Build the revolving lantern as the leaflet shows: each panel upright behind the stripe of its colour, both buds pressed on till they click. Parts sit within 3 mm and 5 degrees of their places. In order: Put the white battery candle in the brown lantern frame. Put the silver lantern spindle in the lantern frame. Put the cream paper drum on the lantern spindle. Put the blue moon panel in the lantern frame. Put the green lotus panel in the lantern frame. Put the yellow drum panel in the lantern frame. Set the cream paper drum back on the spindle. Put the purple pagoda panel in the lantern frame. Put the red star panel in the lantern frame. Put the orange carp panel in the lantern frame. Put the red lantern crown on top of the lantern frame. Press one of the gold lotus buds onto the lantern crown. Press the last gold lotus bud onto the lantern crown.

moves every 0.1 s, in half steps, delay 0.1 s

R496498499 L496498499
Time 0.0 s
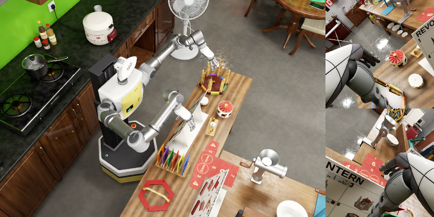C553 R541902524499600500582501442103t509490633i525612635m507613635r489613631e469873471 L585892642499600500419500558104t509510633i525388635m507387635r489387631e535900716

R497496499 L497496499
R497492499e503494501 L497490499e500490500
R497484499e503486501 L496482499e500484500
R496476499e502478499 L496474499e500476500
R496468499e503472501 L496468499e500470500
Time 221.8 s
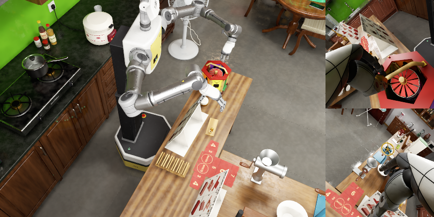C553 R567813494499600500595501469103t509490633i525612635m506613635r489613631e465791476 L621902671500600500546500589010t516463635i526438635m506437636r489454560e570845746

L516530591t501481493e483496517
L511552568t501481494e490516504
L505560534t501481494
L502554508t501481494
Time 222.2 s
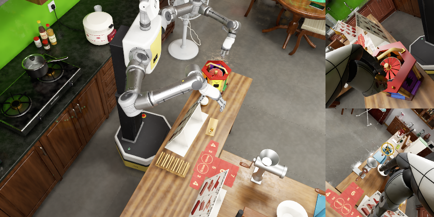C553 R567813494499600500595501469103t509490633i525612635m506613635r489613631e465791476 L625910689500600500546500589010t516463634i526438635m506437636r489454560e565843751

L498532498t501481494
L496510498t501481494
Lt501481494
Lt501481494
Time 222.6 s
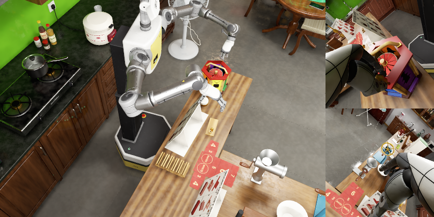C553 R567814494499600500595501469103t509490633i525612635m506613635r489613631e465791476 L625916689500600500546500589010t516463635i526438635m506437636r489454560e565847750

Lt501481494
L500504500498500500500t501481494
L500508500496500500500t501481493
L498510500496500500500t501481493
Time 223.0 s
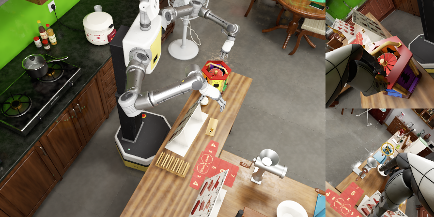C553 R567813494499600500595501469103t509490633i525612635m506613635r489613631e465791476 L625916689500600500546500589010t516463635i526438635m506437636r489454560e565847750

L496510502496500500500t500481494
L498508502496500500500t500481494
L498508502t500481494
L500506500t500481494
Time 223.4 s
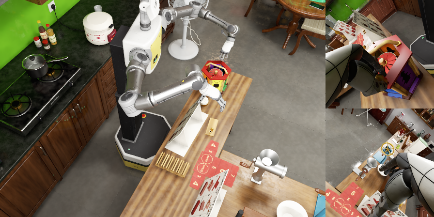C553 R567813494499600500595501469103t509490633i525612635m506613635r489613631e465791476 L625919689499600497546503589010t516463635i526438635m506437636r489454560e565849749

L500508500t500481494
L500506500t500481494
L498508500t500481494
L496508500t500481493
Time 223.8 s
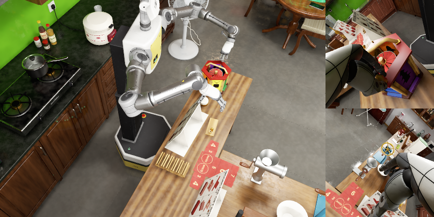C553 R567813494499600500595501469103t509490633i525612635m506613635r489613631e465791476 L625920689499600497546503589010t516463635i526438635m506437636r489454560e565850749

L496510500t500481494m500511495
L498512502t500484494i499507497m500510495
L500512502t499487496i499505498m500509496
L500512500t499487496
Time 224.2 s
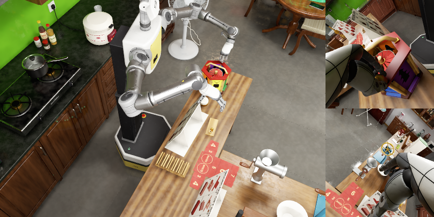C553 R567813494499600500595501469103t509490633i525612635m506613635r489613631e465791476 L625923689499600497546503589010t516463634i526438635m507437636r489454560e565851748

L498498500t499485495i498507498m499511495
Lt500484494i498508497
Lt500483494
Lt500484495
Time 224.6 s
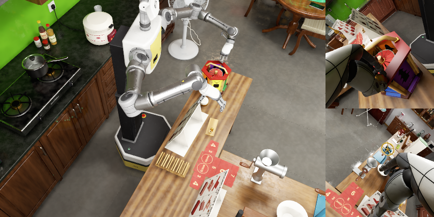C553 R567814494499600500595501469103t509490633i525612635m506613635r489613631e465791476 L625923688499600497546503589009t516463634i526438635m507437636r489454560e565852748

Lt500484495
Lt500484495
L500498502t500487496i498506498m500509496
Lt500495499i499502500m500503499
Lt500501500i500499500m499500500
Lm500499500
Lt500501500
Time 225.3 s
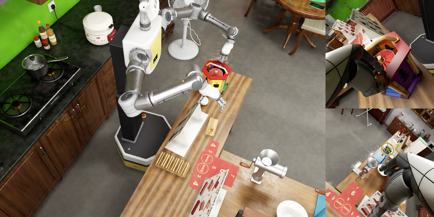C553 R567813494499600500595501469103t509490633i525612635m506613635r489613631e465791476 L625923689500600497546503589012t516464634i526436636m506436636r489454560e565852748

Lt500501500i500500499m500500499
Lt500503500i500498500m500498500
Lt499506500i500494500m500493500r500501503
Lt499508500i500489500m500488499r500502506
Lt499508500i499489500m500490499r500503507
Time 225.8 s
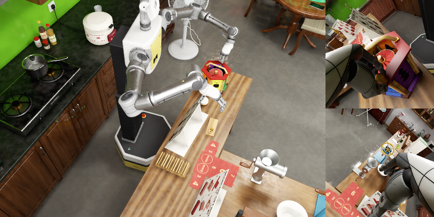C553 R567813494499600500595501469103t509490633i525612635m506613635r489613631e465791476 L625923689500600497546503589022t515469634i527431635m507430636r489454562e565852748

Li499494500m500495500r500502507
hold
Lr500500503
L496484502
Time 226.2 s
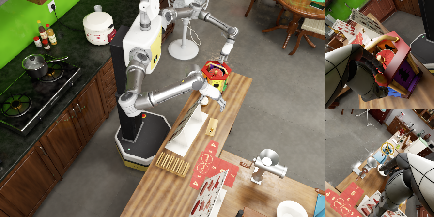C553 R567813494499600500595501469103t509490633i525612635m506613635r489613631e465791476 L625923689500600497546503589036t514475634i526423635m507423635r489457570e565851748

L498464502
L498442502r500500501
L498428502
L498418502
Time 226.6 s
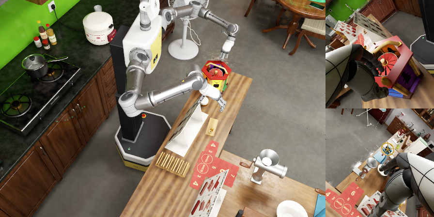C553 R567813494499600500595501469103t509490633i525612635m506613635r489613631e465791476 L625915689500600497546503589037t514476634i526423635m507423635r489457571e565848750

L498412502
L498416500
L500426498
L500454498
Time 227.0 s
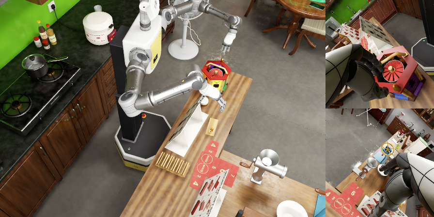C553 R567813494499600500595501469103t509490633i525612635m506613635r489613631e465791476 L625898689500600497546503589037t514476634i526423635m507423635r489457571e564840753

L500480498
L498496500
hold
hold
hold
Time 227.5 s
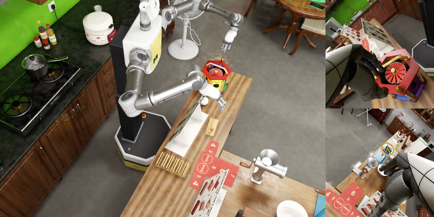C553 R567813494499600500595501469103t509490633i525612635m506613635r489613631e465791476 L626894689500600497546503589037t514476634i526423635m507423635r489457571e565837753

hold
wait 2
B500500498
B499502492
B498504483
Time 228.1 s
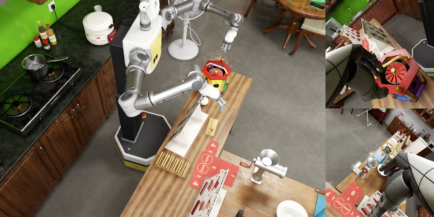C553 R566813494499600500595501469103t509490633i525612635m506613635r489613631e464791476 L626894688499600497547503588037t514476634i526423635m507423635r489457571e565837753

L496498500 B497506473
B496508463
B496511454
B495512446
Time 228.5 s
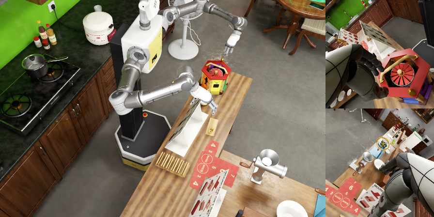C553 R553813488499600500592501461103t509490633i525612635m506613635r489613631e453791479 L630894677499600497554503584037t514476634i526423635m507423635r489457571e573837748

B494514438
B493515432
B493517426
B493518421
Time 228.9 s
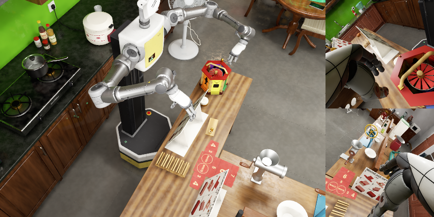C553 R526813481499600500583501445103t509490633i525612635m506613635r489613631e426791490 L635894653499600497569503573037t514476634i526423635m507423635r489457571e591838734

B493519417
B493519415
B492519415
B492519416
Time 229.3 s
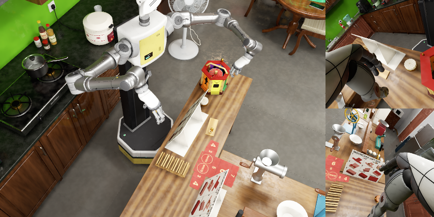C553 R488813479499600500568501426103t509490633i525612635m506613635r489613631e394791511 L635894620498600498584503554037t514476634i526423635m507423635r489457571e612838709

B493519418
B493519420
B493517424
B493516429
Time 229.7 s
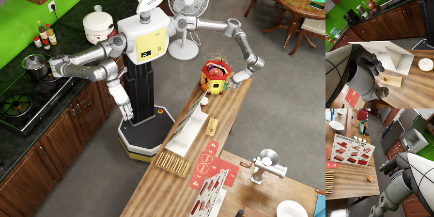C553 R451813487499600500549501413103t509490633i525612635m506613635r489613631e367791540 L627894589497600498594503533037t514476634i526423635m507423635r489457571e626838681

B494515435
B494513442
B495511450
B496509459
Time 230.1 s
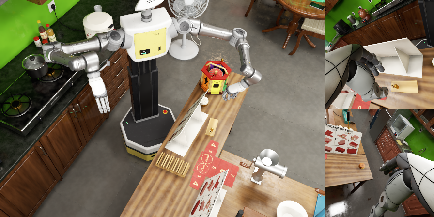C553 R425813498499600500532501405103t509490633i525612635m506613635r489613631e351791567 L616894566497600499599503515037t514476634i526423635m507423635r489457571e632838656

B497507468
B498505478
B499503488
hold
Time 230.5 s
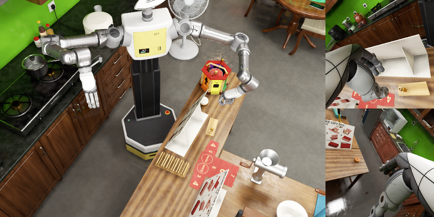C553 R413813505499600500524501403103t509490633i525612635m506613635r489613631e345791582 L610894557497600499600503507037t514476634i526423635m507423635r489457571e633838643

hold
hold
hold
L491532500500506500500
L481570497501510498500
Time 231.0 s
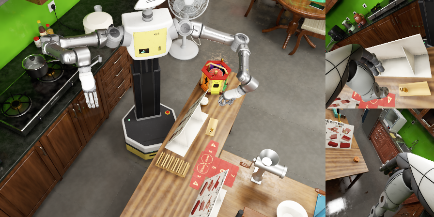C553 R413813505499600501524501403103t509490633i525612635m506613635r489613631e345791583 L610894556497600499600503507037t514476634i526423635m507423635r489457571e633838642

L473598494501514498500
L473608494499516497500
L474610497499518497500
L475608500499518497500
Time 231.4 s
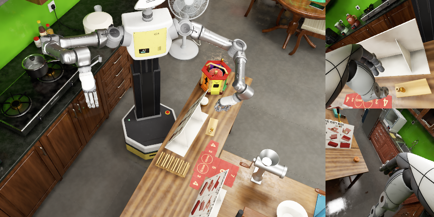C553 R413813505499600501524501403103t509490633i525612635m506613635r489613631e345791583 L605912555498600500600502497037t514476634i526423635m507423635r489457571e629848637

L473608499499516497500e464554462
L471610495499516497500e460554457
L473608492499516497500
L476604494499514497500
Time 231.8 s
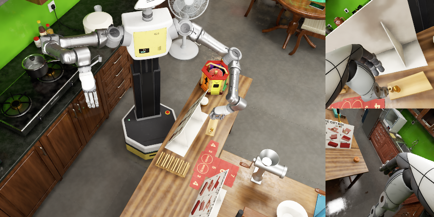C553 R413813505499600500524501403103t509490633i525612635m506613635r489613631e345791583 L600935554499600500599501485037t514476634i526423635m507423635r489457571e622860630

L483592497499510497500
L490576501
L495542504
hold
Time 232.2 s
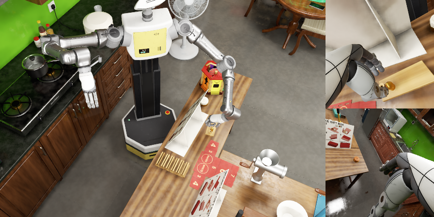C553 R413814505499600501524501403103t509490633i525612635m506613635r489613631e345791583 L596955553499600501597501478037t514476634i526423635m507423635r489457571e613870623

L501498503
hold
L500502500
L499518497498500499500
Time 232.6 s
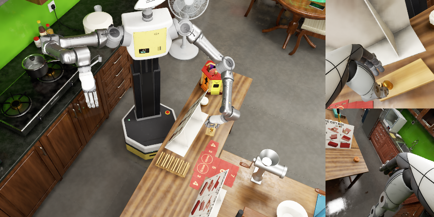C553 R413813505499600501524501403103t509490633i525612635m506613635r489613631e345791583 L596957553500600500597500478037t514476634i526423635m507423635r489457571e612871622

L501536494
L500542496
L500536500
L499520502
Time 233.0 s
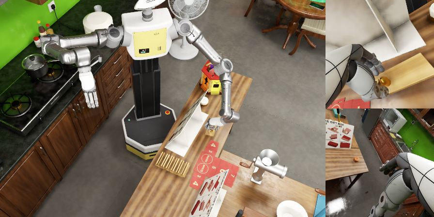C553 R413813505499600501524501403103t509490633i525612635m506613635r489613631e345791583 L596963552500600500597500478037t514476634i526423635m507423635r489457571e609874619

hold
hold
hold
Lt500498500i500501500m500502500
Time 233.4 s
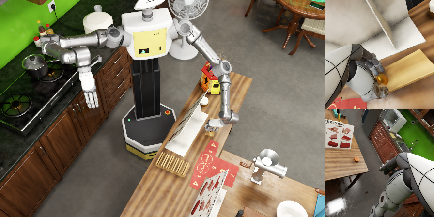C553 R413813505499600501524501403103t509490633i525612635m506613635r489613631e345791583 L596966552500600500597500478037t514476634i526423635m507423635r489457571e607875618

Lt501494500i500504500m500505500
Li500504500m500505500
Lt501495500i500504500m500505500
Lt501496500i500504500m500505500
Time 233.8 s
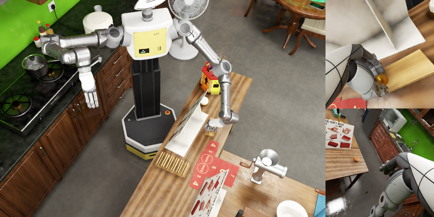C553 R413814505499600501524501403103t509490633i525612635m506613635r489613631e345791583 L596966552500600500597500478028t515471634i526426635m507427635r489457571e607875618

Lt501496500i500504500m500505500
Lt501496500i500504500m500506500
Lt501496500i500505500m500506500
Lt501496500i500505500m500506499
